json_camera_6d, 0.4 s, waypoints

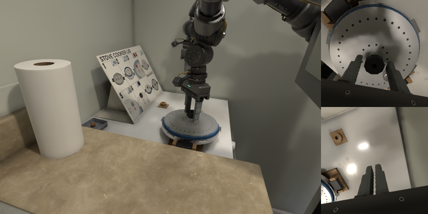R 134 -178 930, -4 90 43, 38 -38 84, 6. L 115 22 666, -4 90 43, -39 -41 82, 50. Base. Camera 391, 4 -90 -43
{"right": {"position": [0.134, -0.178, 0.930], "rotation": [-0.923, -0.198, 0.330, 0.383, -0.382, 0.841], "gripper": 0.006}, "left": {"position": [0.115, 0.022, 0.666], "rotation": [-0.919, 0.134, -0.371, -0.392, -0.409, 0.824], "gripper": 0.050}, "base": [0.000, 0.000, 0.000]}

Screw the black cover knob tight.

{"right": {"position": [0.134, -0.178, 0.930], "rotation": [-0.923, -0.198, 0.330, 0.383, -0.381, 0.842], "gripper": 0.008}, "left": {"position": [0.115, 0.022, 0.666], "rotation": [-0.282, 0.400, -0.872, -0.958, -0.157, 0.238], "gripper": 0.050}, "base": [0.000, 0.000, 0.000]}
